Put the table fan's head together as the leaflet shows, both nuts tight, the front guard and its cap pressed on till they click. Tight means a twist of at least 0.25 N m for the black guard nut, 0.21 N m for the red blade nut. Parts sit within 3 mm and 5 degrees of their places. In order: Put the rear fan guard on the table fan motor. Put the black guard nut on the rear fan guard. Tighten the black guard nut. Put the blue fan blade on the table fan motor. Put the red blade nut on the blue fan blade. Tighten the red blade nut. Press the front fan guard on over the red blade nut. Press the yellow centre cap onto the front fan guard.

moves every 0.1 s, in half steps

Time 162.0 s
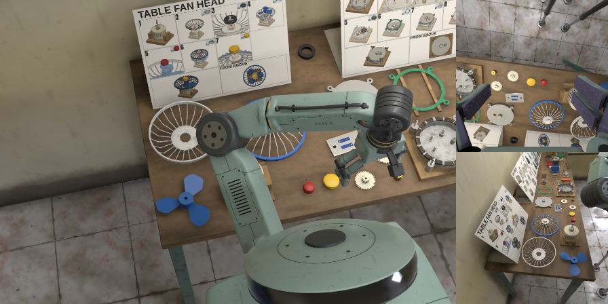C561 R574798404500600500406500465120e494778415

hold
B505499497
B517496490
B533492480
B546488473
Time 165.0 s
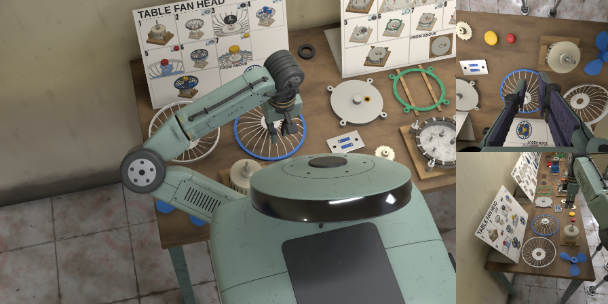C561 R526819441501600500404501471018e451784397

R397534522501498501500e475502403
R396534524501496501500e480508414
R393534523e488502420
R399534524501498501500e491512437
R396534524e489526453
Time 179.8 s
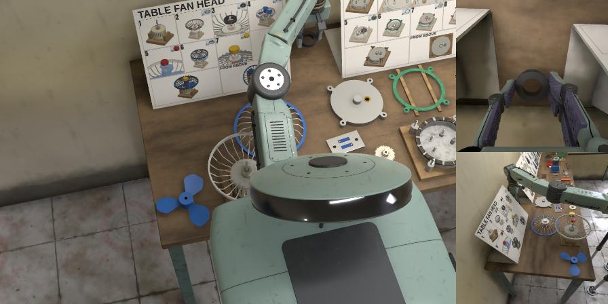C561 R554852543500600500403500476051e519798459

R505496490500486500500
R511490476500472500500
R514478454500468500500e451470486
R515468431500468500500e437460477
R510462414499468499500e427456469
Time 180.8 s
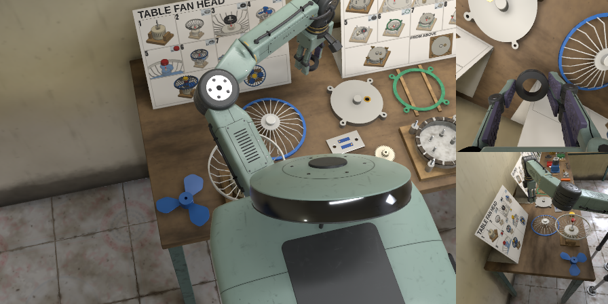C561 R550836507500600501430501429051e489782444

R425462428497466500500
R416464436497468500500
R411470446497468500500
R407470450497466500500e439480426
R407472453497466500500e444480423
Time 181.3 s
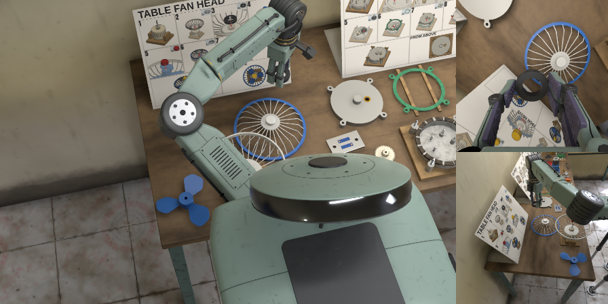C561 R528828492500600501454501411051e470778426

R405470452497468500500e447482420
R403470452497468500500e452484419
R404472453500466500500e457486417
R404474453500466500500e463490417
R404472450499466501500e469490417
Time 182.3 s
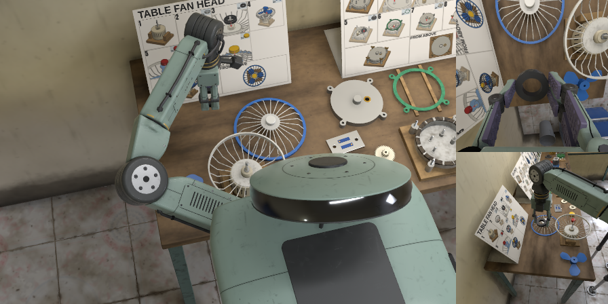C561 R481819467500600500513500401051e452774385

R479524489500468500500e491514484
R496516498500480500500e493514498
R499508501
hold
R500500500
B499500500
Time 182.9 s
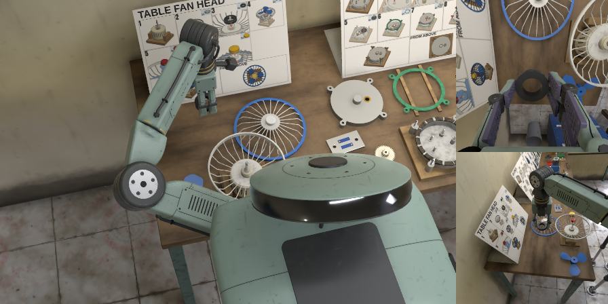C561 R480822467500600500525500403051e451776383

B492497500
B480492500
B466487500
B455483500
R501498499501500501500 B448480500
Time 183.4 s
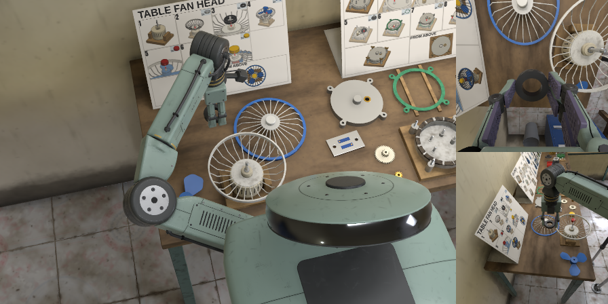C561 R488822456500600500525500403051e458776372

B443478500
B445478500
B450480500
B459484500
R499502501 B469488500
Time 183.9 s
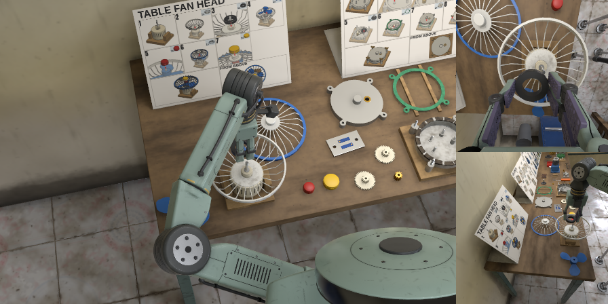C561 R505822431500600500525500403051e475776347

B483494500
hold
hold
hold
hold
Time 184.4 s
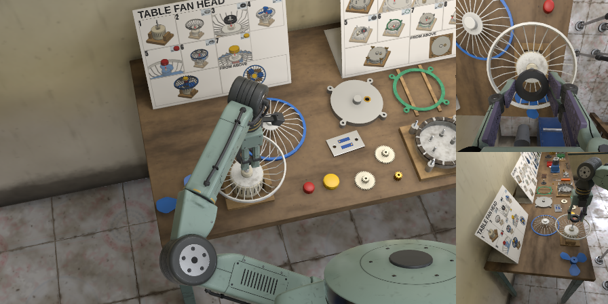C561 R507822428500600500525500403051e477776344

hold
hold
hold
hold
R501510501500476500500
R503522503500454500500
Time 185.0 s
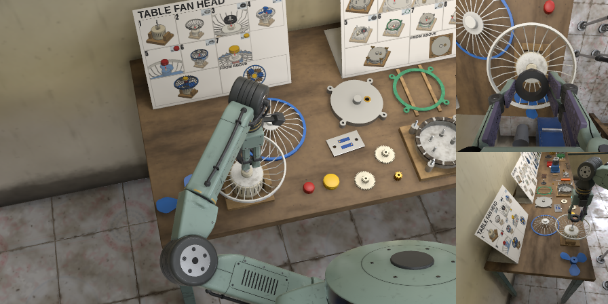C561 R507823428500600500530500405051e478776344

R504526502500444500500e496512501
R503524500500446500500e491520503
R500516500500466500500
hold
hold
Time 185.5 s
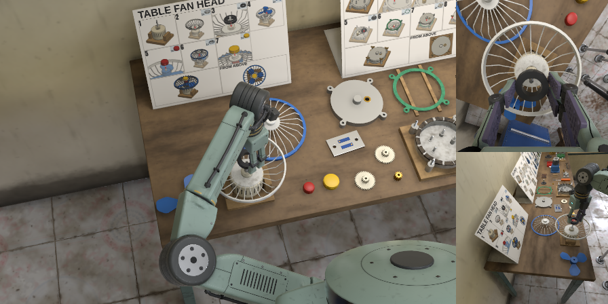C561 R507828428500600500562500422051e477778344

hold
R500502500
R497508500
R497526500
R499542499
R501550499
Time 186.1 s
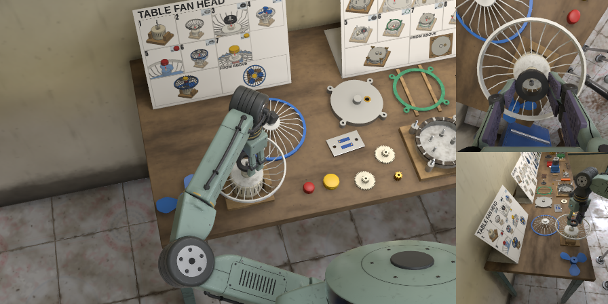C561 R507831428500600500562500421051e476780344

R500552500
R500538500500506500500
R500526500500512500500
R500514500501518499500
R500510500500522500500
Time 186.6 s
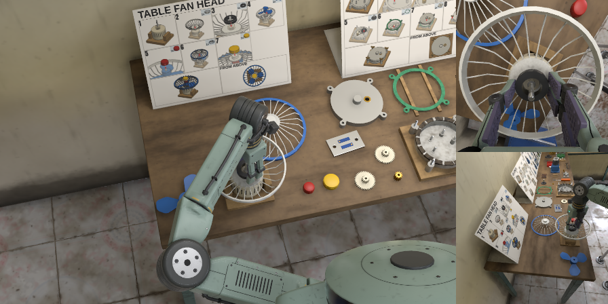C561 R507842428500600500555500417051e474786344

R500508500500526500500e499506501
R501508501500532500500e499506501
R500508500500536500500
R500508500500544500500
R500504500500572500500
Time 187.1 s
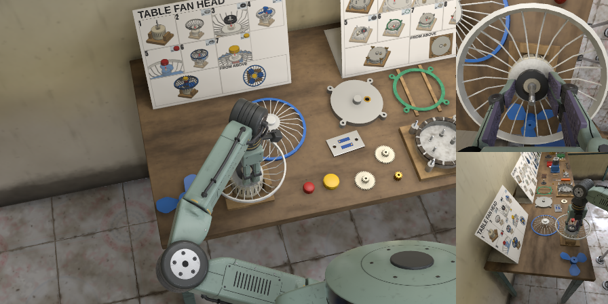C561 R507844428500600500527500404051e473789345

R499506499500600500500e493530504
R499506499500616500500e493530504
R499506499500618500500e494530505
R499506499500620500500e494532505
R500506500500620500500e496532507
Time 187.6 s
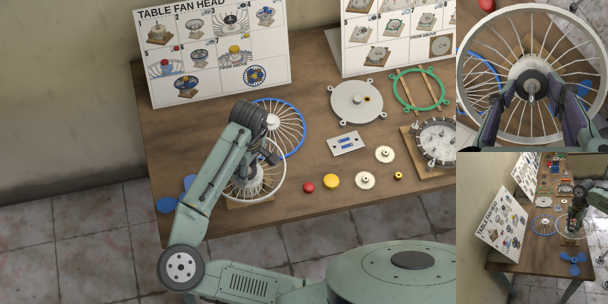C561 R507844428500600500434500425051e471796346

R500506500500618500500e497524506
R500506500500618500500e501496499
R500506500500618500500e500494497
R500506500500620500500e499512501
R500504500500620500500e500502500
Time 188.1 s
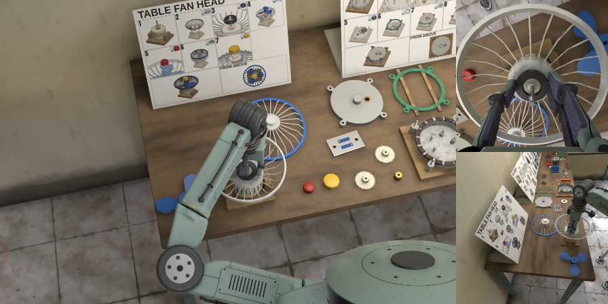C561 R507844428500600500403500523051e471799346

R500504500500618500500e501494499
R500504500500620500500e500504500
R500504500500620500500e500510503
R501504501500618500500e501492499
R501504501500618500500e500496500
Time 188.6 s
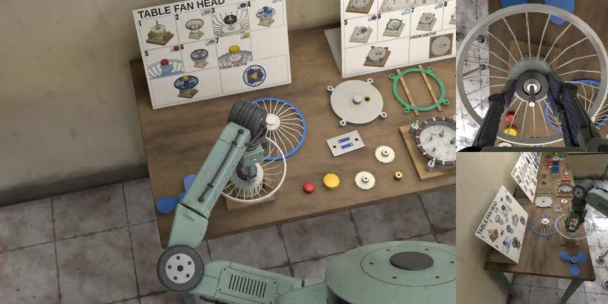C561 R507844428500600500474500597051e471798346

R501502501500620500500e498512504
R501502501500618500500e500498500
R501502501500618500500e500492497
R503502500500616500500e499506501
R503500500500618500500e499506501
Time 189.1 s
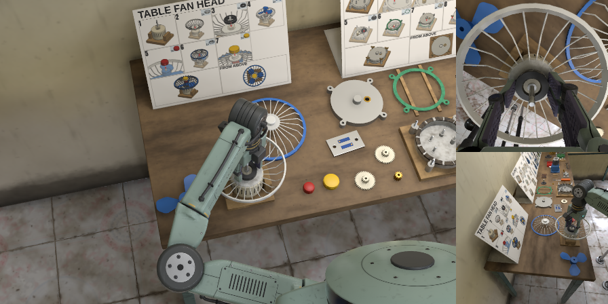C561 R507844428500600500573500568051e471799347

R503500500500608500500e502488496
R501500499500574500500e502486496
hold
hold
hold
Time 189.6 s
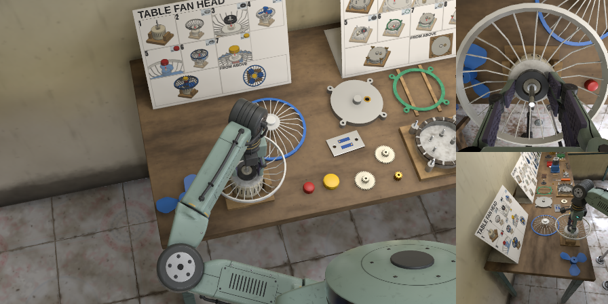C561 R507844428500600500598500522051e471797346

R501500499500498500514
R501500499500488500512
R501500499500448500500
R500500500500404500500e504476493
R500500500500382500500e506466492
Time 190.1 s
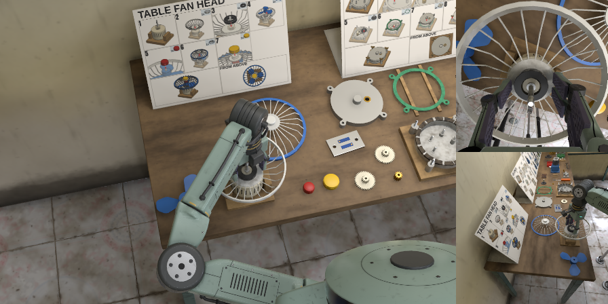C561 R507844428500600500577500564064e472795346

R500500500500378500500e507464493
R500500500500380500500e507466493
R499500499500376500500e509466492
R497498500500378500500e509464492
R500500500500378500500e509472495
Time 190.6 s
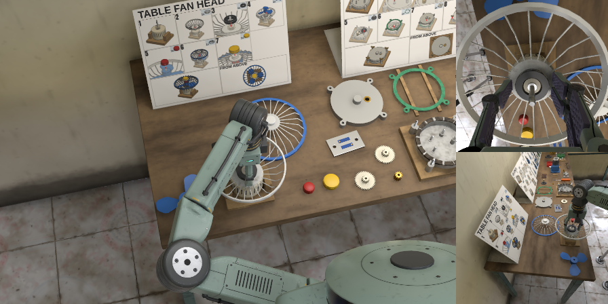C561 R507844428500600500476500597064e474785344

R501500501500378500500e501496499
R500500500500378500500e501496499
R499498501500376500500e497506500
R500500500500376500500
R501502501500380500500e497506500
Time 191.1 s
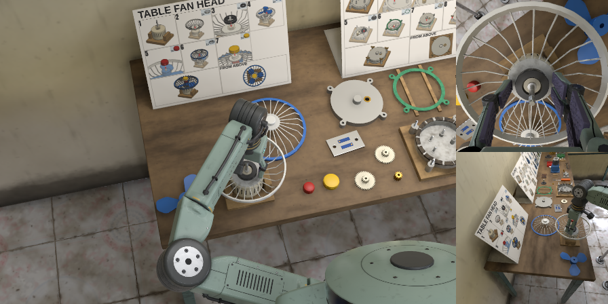C561 R507844428500600500405500533064e474784344

R500500500500378500500e499500499
R501500499500376500500e503492497
R500500500500378500500e500500497
R500500500500378500500e501496499
R500500500500376500500e497506500
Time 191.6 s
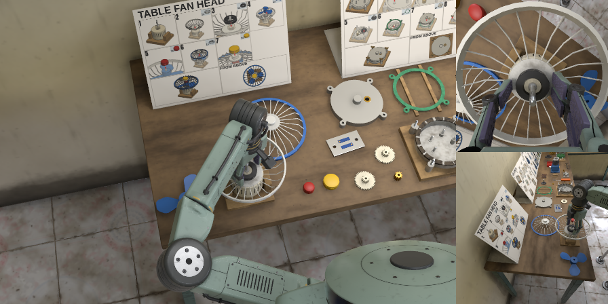C561 R507844428500600500437500422064e475784344

R499500499500376500500e499500499
R500500500500378500500e497504500
R500500500500378500500e500500500
R500500500500386500480
R500500500500424500500
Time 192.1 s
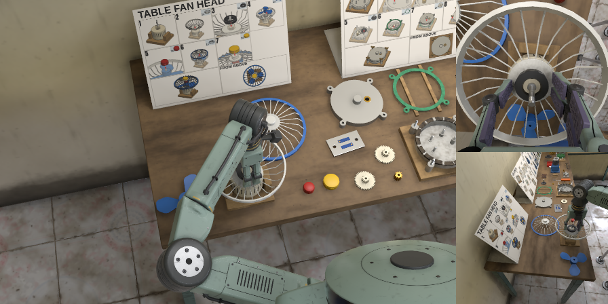C561 R507844428500600500537500407061e475783344

R500500500500478500500
R500500500500542500500
R501500499500594500500e491530503
R501500499500618500500e490534504
R501500499500624500500e490536507
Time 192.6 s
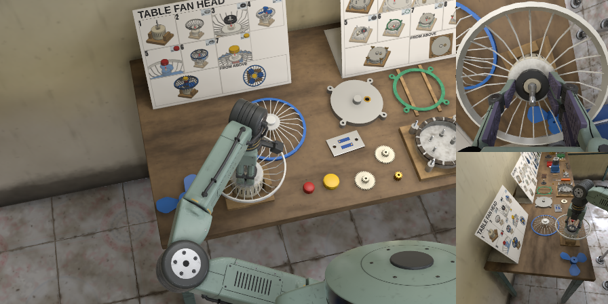C561 R507844428500600500477500403052e474787344

R501500499500622500500e490536507
R501500499500624500500e493534507
R500500500500624500500e494532505
R500500500500622500500e496532507
R500500500500622500500e496530507
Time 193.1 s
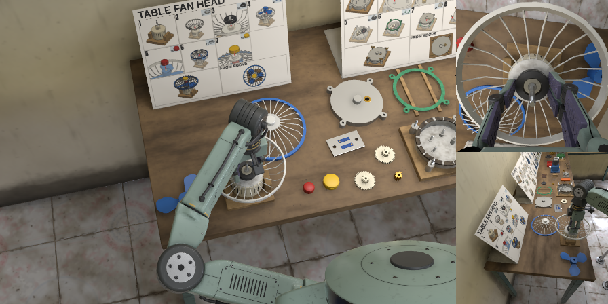C561 R507844428500600500402500479052e472796346

R500500500500626500500e497518506
R500500500500622500500e501494499
R500500500500622500500e500496500
R500500500500622500500e498514504
R501500501500624500500e500496500
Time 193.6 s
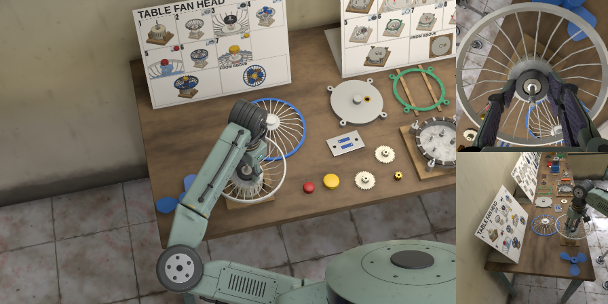C561 R507844428500600500439500579052e471799346

R501500501500624500500e501492499
R501500501500622500500e499506501
R501500501500624500500e499508501
R503500500500622500500e500492497
R503502500500624500500e500500500
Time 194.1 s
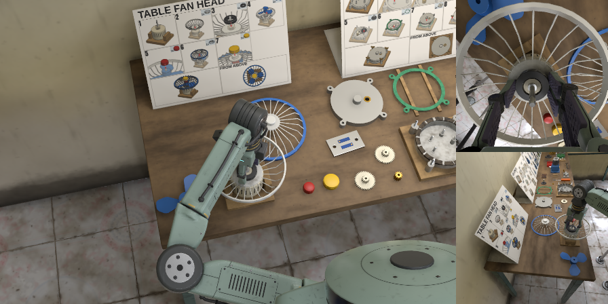C561 R507844428500600500544500590052e471798346

R503502500500622500500e500506500
R501502499500624500500e500494497
R501500499500616500500e500496497
R501500499500574500500e499504501
Re500506503
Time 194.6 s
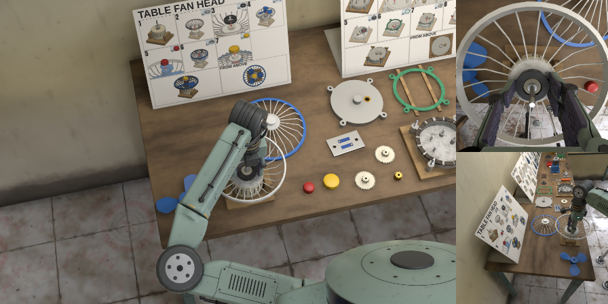C561 R507844428500600500597500523052e471799346

hold
hold
R501500499499498499515
R501500499499488499512
R501500499500448500500e503486497
